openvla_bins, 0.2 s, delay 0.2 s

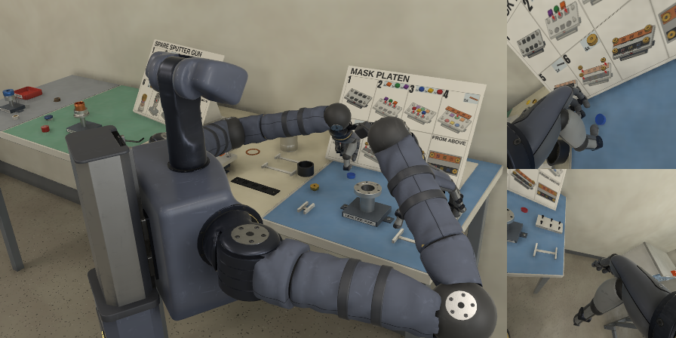R 331 89 1082, 5 89 45, 91 -23 35, 96, tips 15 -12 123, 21 106 124, 4 106 125, -13 107 122, -28 104 102. L 287 -9 1629, 5 89 46, -40 44 -81, 23, tips 17 -20 106, 17 -73 108, 6 -43 75, -10 -40 66, -21 -39 59. Base. Camera 785, -5 -89 -45

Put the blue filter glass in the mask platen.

128 128 128 128 128 128 255 128 128 128 128 128 128 128 128 128 128 128 128 128 128 128 129 137 133 128 128 128 61 128 128 128 128 128 128 128 128 128 128 128 128 128 128 128 128 128 128
